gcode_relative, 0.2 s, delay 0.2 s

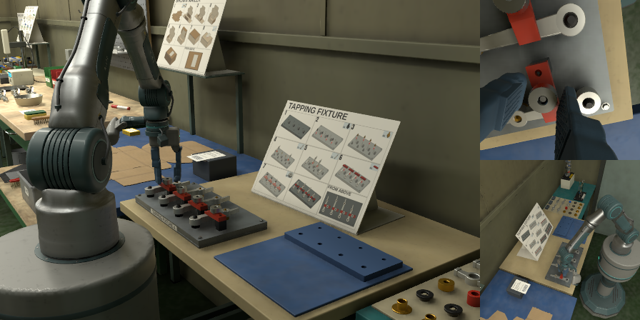R 420 339 69, 1 0 -100, -80 61 -1, 35. Base. Camera -344 -984 560, 60 75 -28, 78 -63 -3

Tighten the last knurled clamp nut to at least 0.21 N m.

G91 G1 X0.3 Y-6.6 Z0.3 A0.1 B-0.1 C24.7 S34.9
